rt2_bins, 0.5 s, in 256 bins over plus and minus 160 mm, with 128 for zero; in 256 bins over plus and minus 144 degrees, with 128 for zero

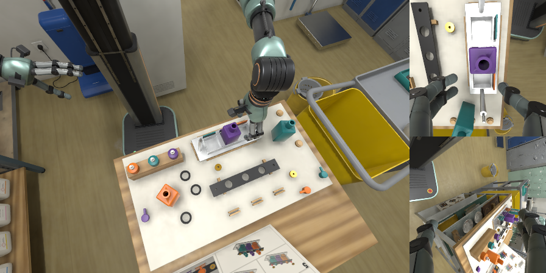R 188 -76 196, -3 76 -65, 1 65 76, 126, tips 0 -75 146, 12 74 147, -12 74 147. L 391 458 150, 2 0 -100, -99 -14 -2, 65, tips 0 42 145, 12 -41 147, -12 -40 147. Base. Camera 628 252 692, -37 11 -92, 18 98 5

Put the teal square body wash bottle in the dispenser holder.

0 128 128 128 128 128 128 0 128 128 128 128 128 128 128 128 128 134 211 140 128 128 118 121 128 128 128 128 128 128 128 128 128 128 128 128
